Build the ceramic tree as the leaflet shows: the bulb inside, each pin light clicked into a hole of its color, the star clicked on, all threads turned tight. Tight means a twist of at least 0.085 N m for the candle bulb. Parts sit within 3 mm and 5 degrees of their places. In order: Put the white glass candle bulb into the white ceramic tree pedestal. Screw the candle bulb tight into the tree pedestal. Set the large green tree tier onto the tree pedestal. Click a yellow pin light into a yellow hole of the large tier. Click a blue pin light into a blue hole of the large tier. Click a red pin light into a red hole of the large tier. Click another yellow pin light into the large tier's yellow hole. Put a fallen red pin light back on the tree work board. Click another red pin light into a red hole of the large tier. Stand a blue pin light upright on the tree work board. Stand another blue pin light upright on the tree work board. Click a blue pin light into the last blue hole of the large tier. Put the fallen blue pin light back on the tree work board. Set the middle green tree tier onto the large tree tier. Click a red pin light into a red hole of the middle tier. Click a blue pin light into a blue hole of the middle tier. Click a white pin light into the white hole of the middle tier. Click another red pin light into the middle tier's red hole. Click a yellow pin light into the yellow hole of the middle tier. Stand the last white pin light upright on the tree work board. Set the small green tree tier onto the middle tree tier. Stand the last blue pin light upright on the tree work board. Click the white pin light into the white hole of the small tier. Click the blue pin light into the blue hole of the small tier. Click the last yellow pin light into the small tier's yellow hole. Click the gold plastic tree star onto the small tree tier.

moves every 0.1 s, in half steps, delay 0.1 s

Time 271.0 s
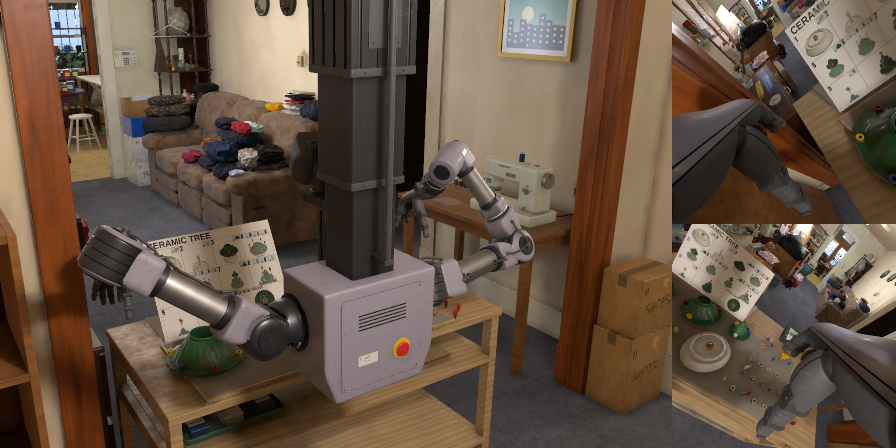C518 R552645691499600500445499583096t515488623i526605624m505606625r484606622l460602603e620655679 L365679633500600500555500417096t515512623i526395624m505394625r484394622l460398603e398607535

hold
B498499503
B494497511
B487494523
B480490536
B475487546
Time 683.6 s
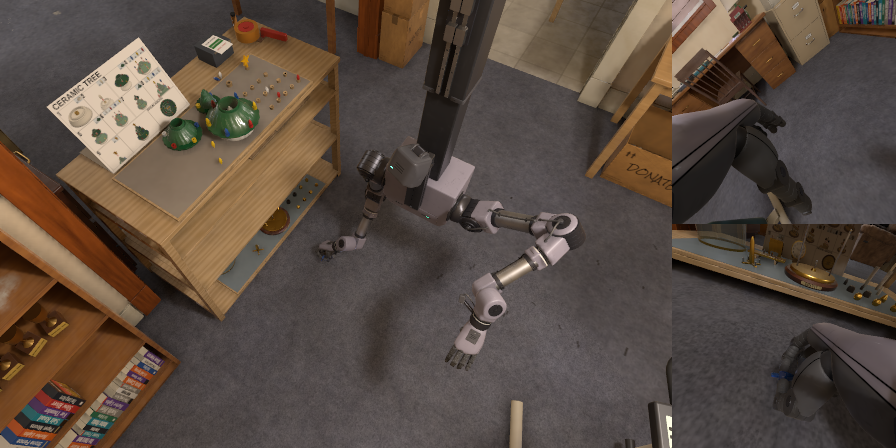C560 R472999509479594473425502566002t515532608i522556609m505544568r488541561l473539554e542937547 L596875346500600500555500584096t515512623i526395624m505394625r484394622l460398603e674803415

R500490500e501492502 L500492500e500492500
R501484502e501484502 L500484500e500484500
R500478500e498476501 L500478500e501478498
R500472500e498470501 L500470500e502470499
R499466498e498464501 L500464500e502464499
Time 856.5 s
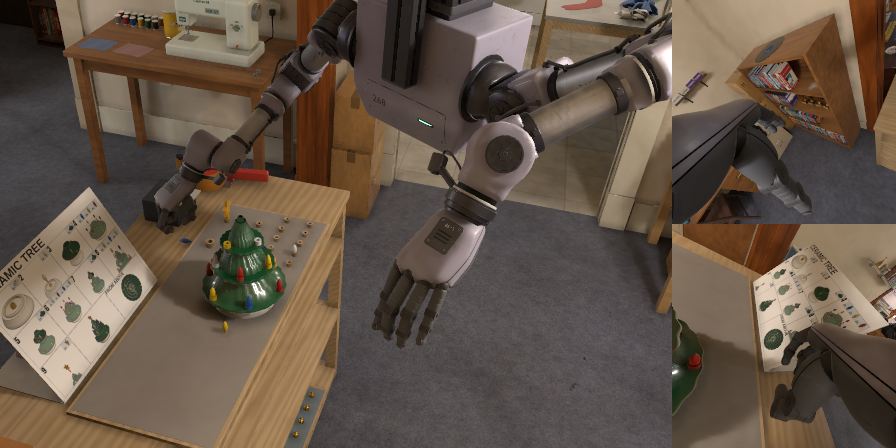C536 R410769604500600500424500435015t515525608i523567609m505544574r489540566l473537559e485685666 L532652415500600500573500569096t515512623i526395624m505394625r484394622l460398603e623580464

R488550558498486502500t500502500i500498500m500500501r500500501l500501500
R487558566498484502500m500499500r500500501
R487558568498484502500t500505499i499495498m500500498r500500498l500500499
R487560572498482502500t500501500i500499500m500500501r500501500l500499500
R489556568500482500500t500502499i500497499m500501500r500500499
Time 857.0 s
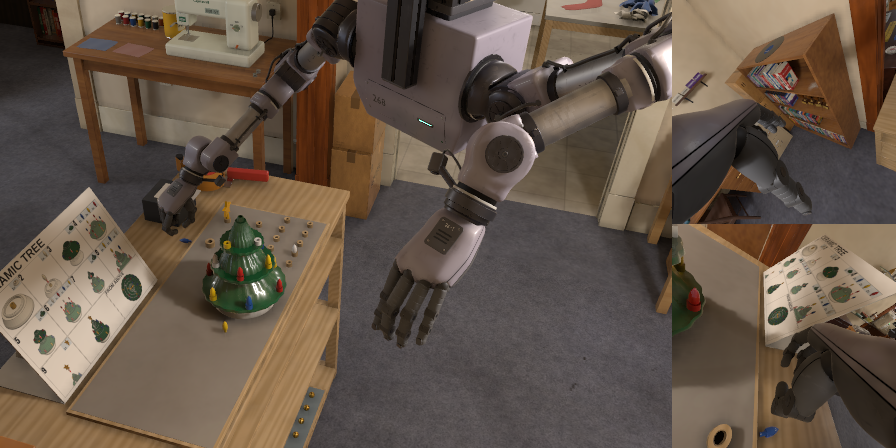C536 R407782619498600498432497426009t516529608i522563608m505543573r489540565l473538559e482685665 L532652415500600500573500569096t515512623i526395624m505394625r484394622l460398603e623580464

R490552562500484500500t500498501i500502502m500500501r500500501l500500501
R490546558498484500500i500502501
R492544552498486500500r500500501
R497538536498490502500
R501534520500494500500
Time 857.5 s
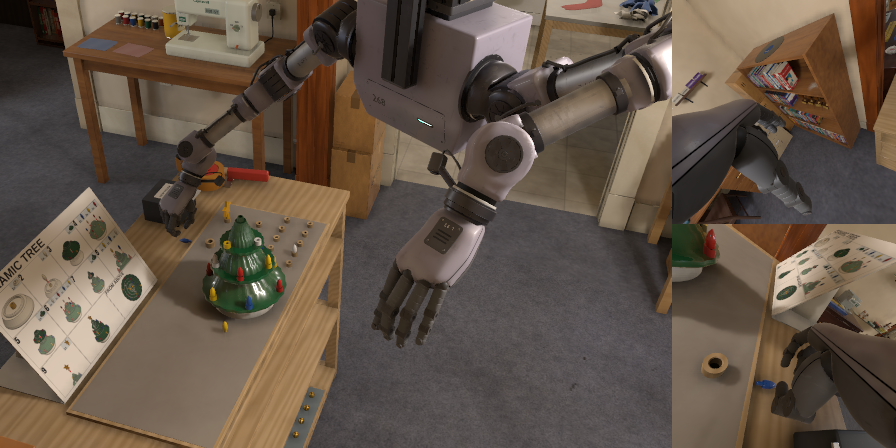C536 R404795634498600496443496418011t516528608i522565610m505544574r489540566l473537560e473688657 L532652415500600500573500569096t515512623i526395624m505394625r484394622l460398603e623580464

R502520508500496500500
hold
hold
hold
hold
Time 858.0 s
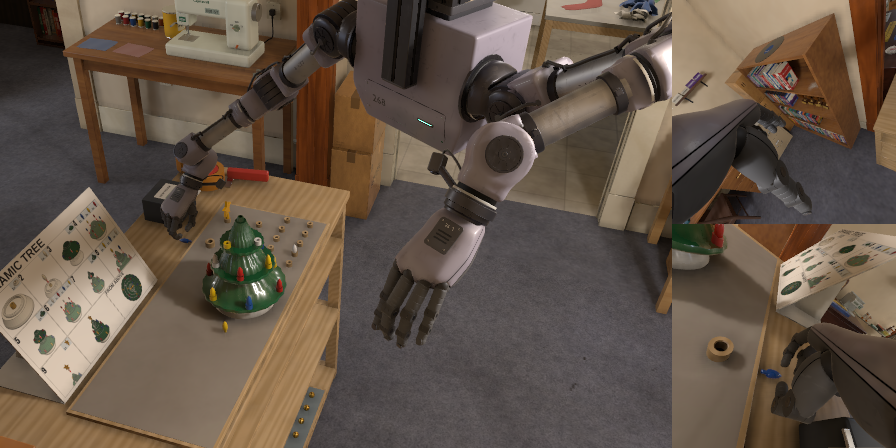C536 R404798636498600496445495417011t516528608i522565610m505544574r489540566l473537560e470692652 L532652415500600500573500569096t515512623i526395624m505394625r484394622l460398603e623580464

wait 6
R504502492
R507506484500498500500
R507514486
R502518492
R502520498
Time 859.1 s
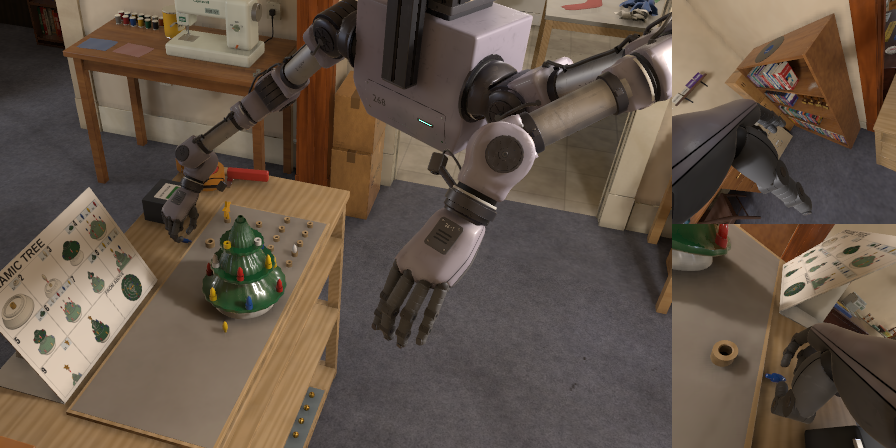C536 R405800633498600496446495416011t516528608i522565610m505544574r489540566l473537560e471693651 L532652415500600500573500569096t515512623i526395624m505394625r484394622l460398603e623580464

R502518500
R500514500
R500510500
hold
hold
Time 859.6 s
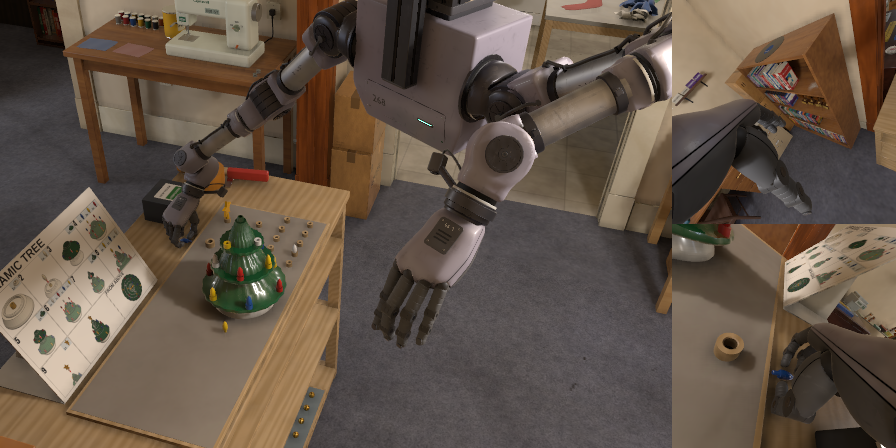C536 R406804633498600495446495416011t516528608i522565610m505544574r489540566l473537560e468695645 L532652415500600500573500569096t515512623i526395624m505394625r484394622l460398603e623580464

hold
Rt500504500i500497500
Rt500505500i500495500
hold
Ri500495500
Rt500501501i500495500
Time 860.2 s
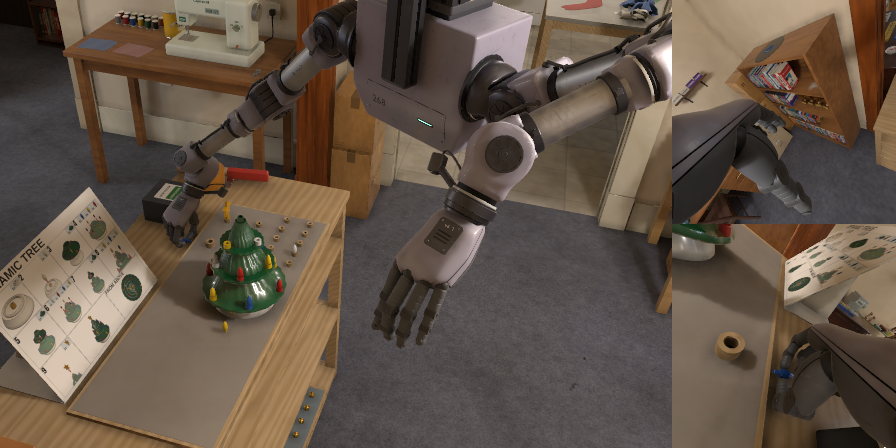C536 R406804633498600496446495416004t516533608i522560610m505544574r489540566l473537560e468695645 L532652415500600500573500569096t515512623i526395624m505394625r484394622l460398603e623580464

Rt500501501i500495500
Rt500498500i500499499
Rt500501499i500498498m500500499r500500498l500500499
Rt500503499i500498498m500500497r500500497l500500497
Rt500504499i499496499
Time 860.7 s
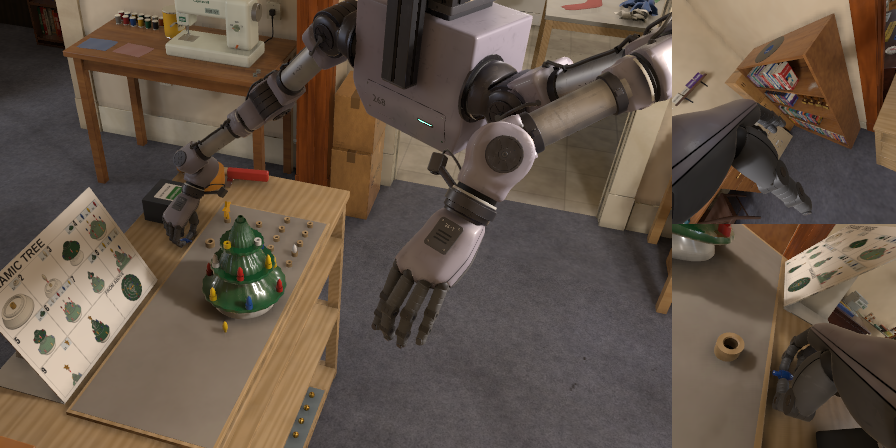C536 R406804633498600496446495416003t516533608i522557609m505544573r489540565l473538559e468695645 L532652415500600500573500569096t515512623i526395624m505394625r484394622l460398603e623580464

Rm500500497r500500497
Rm500500497r500500497l500500498
R500496500t501504499i500496498m500500497l500500498
R500492500m500500497r500500497l500500498
R500488502t501505499m500500497l500500498
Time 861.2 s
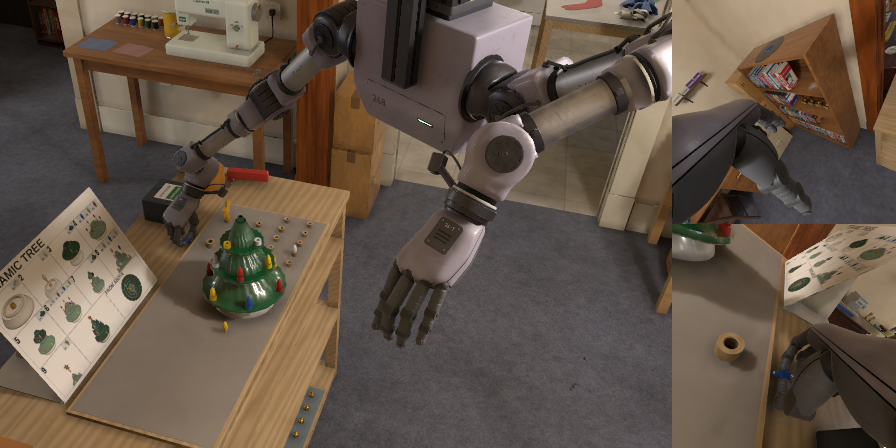C536 R406803633498600496446495416002t515533608i522556610m505544568r489540561l473538555e469695646 L532652415500600500573500569096t515512623i526395624m505394625r484394622l460398603e623580464

R498484502
R498482500m500501498r500501498l500501498
R500484500
R500484498
R500484498
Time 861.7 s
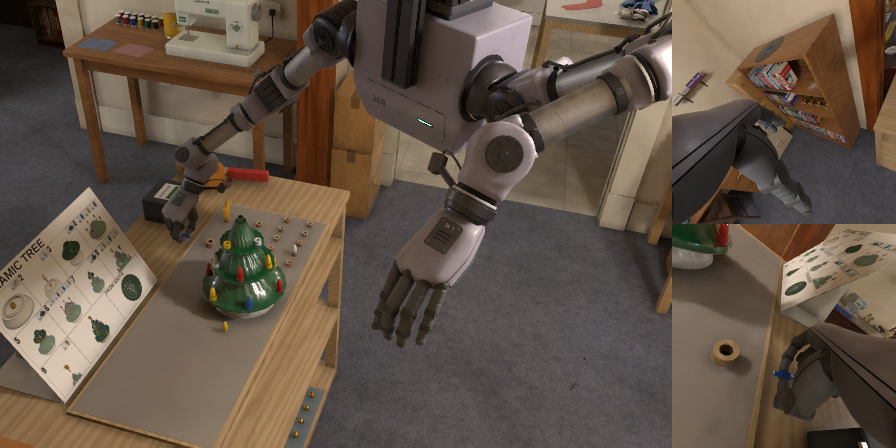C536 R406799633498600496445495416002t515534608i522556610m505545565r488541558l473538553e472692652 L532652415500600500573500569096t515512623i526395624m505394625r484394622l460398603e623580464

R498484500m500500499r500501500l500501499
R500488500
hold
hold
hold
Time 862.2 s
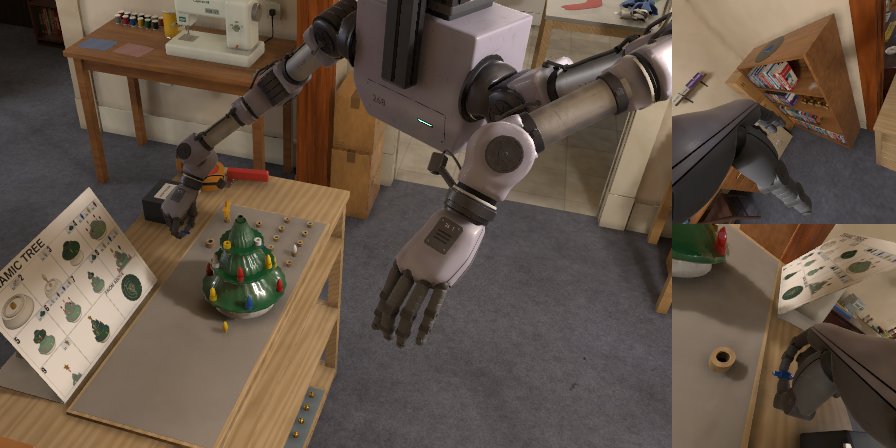C536 R405796633498600496446495416002t515534608i522556610m505545564r488542558l472539552e472690655 L532652415500600500573500569096t515512623i526395624m505394625r484394622l460398603e623580464

hold
hold
R502500498
hold
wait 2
R500492500502500498500
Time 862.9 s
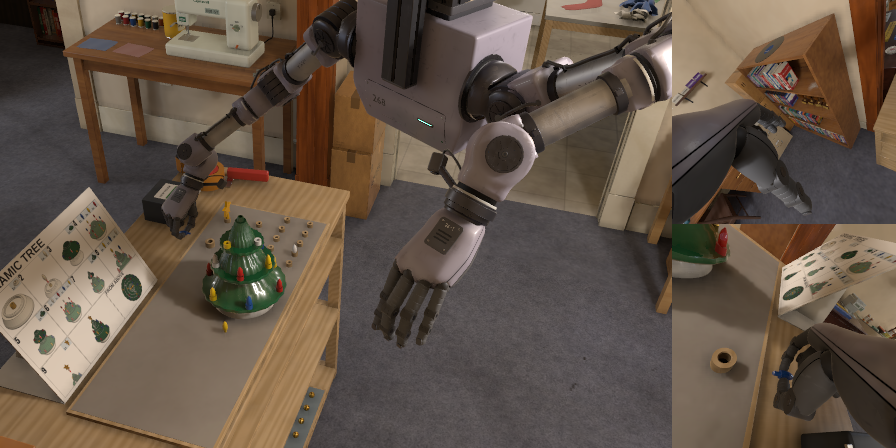C536 R406796633498600496446495416002t515534608i522556610m505545564r488542558l472539552e473690655 L532652415500600500573500569096t515512623i526395624m505394625r484394622l460398603e623580464

R500486500502500494500
R504478500506500488500
R510474500513502480500
R520476501517504475500
R528480501521504471500
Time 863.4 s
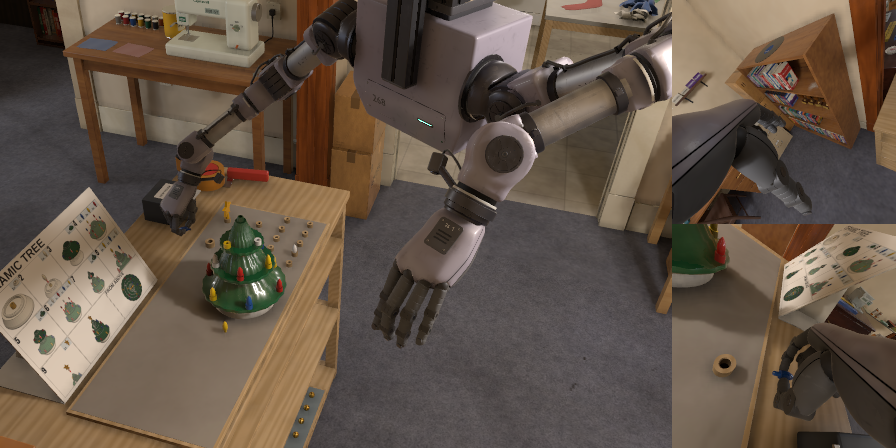C536 R408792633509600502445507417002t515534608i522556610m505545564r488542558l472539552e474686660 L532652415500600500573500569096t515512623i526395624m505394625r484394622l460398603e623580464

R536486503525506469500
R540490504529508471500
R544494504533510473500
R546498502533512477500
R546500500535512481500
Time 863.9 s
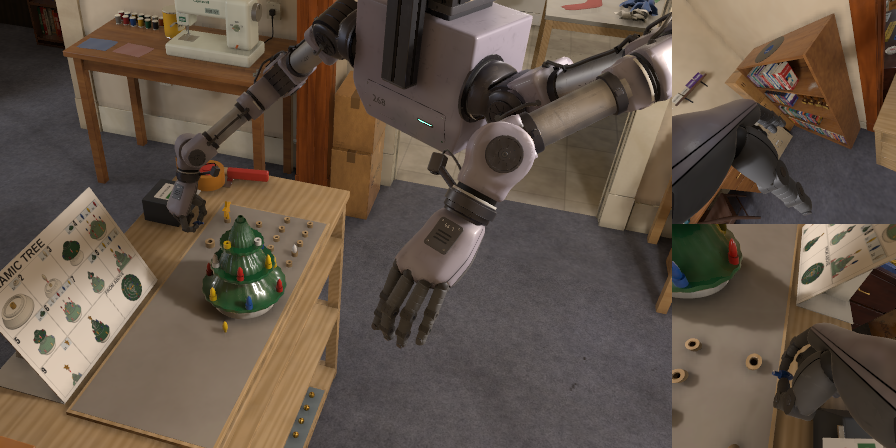C536 R419788635534591525445541427002t515534608i522556610m505545564r488542558l472539552e477687661 L532652415500600500573500569096t515512623i526395624m505394625r484394622l460398603e623580464

R548500502537512483500
R550500502539514488500
R550500502540514494500
R552500504540514498500
R554500504540514502500
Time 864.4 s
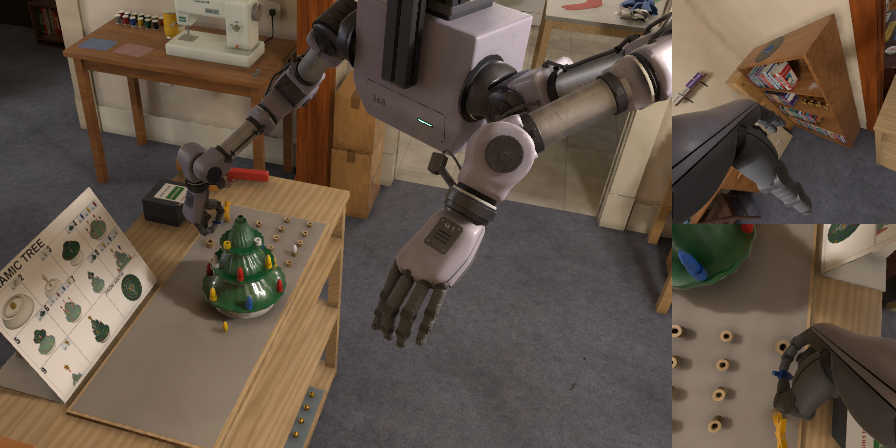C536 R432788636547574547443567452002t515534608i522556609m505545564r488542558l472539552e486696656 L532652415500600500573500569096t515512623i526395624m505394625r484394622l460398603e623580464

R552500504538512508500
R552500504538510512500
R556500506537510517500
R558500506535508521500t502505497i500497499
R558500506531506525500
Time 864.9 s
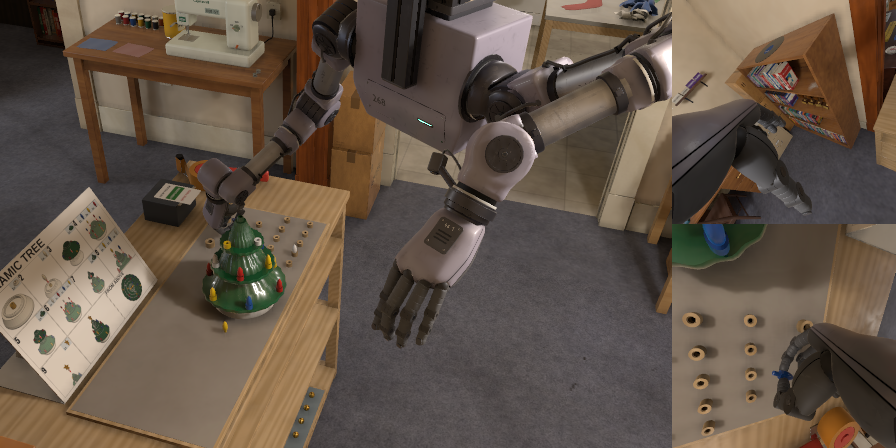C536 R446787639547561564432571482002t515534608i522556610m505545564r488542558l472539552e503704650 L532652415500600500573500569096t515512623i526395624m505394625r484394622l460398603e623580464

R558500506529506529500
R558500506525504533500
R556500506523502537500
R554500506517498537500
R556500508512496539500
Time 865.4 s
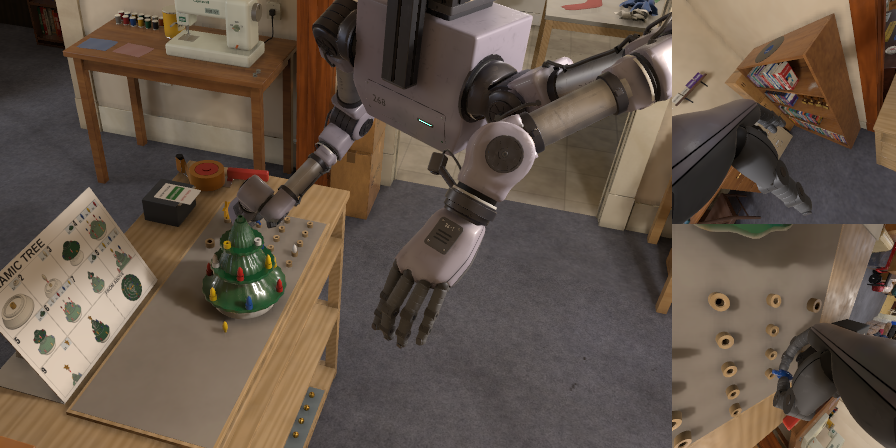C536 R458786640535557575415552499001t516535607i522557610m505545564r488542558l472539552e521707644 L532652415500600500573500569096t515512623i526395624m505394625r484394622l460398603e623580464

R558500510508496540500t500503499i499495498
R556500510504494540500
R552498510500492540500
R554498510496490540500
R554498510492488540500
